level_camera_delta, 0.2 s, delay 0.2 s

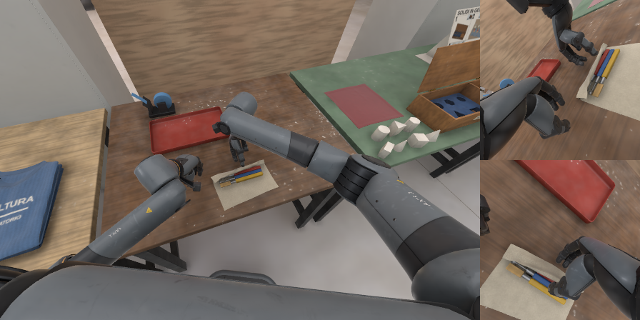R 0 577 412, 19 82 -55, -26 58 77, 44, tips 17 17 124, 26 77 125, 6 77 125, -13 41 67. L -153 562 324, 0 100 0, -18 0 -98, 30, tips 17 -23 123, 26 -70 125, 6 -70 125, -13 -40 66. Base. Head 6 54. Camera 634, 0 81 58, 100 0 0

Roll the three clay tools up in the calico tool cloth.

R508501489522499508542t500478500i502521500m500521500r500500500 L500500500500500500501t500500501i500501500m500501500r500500500 B500500500
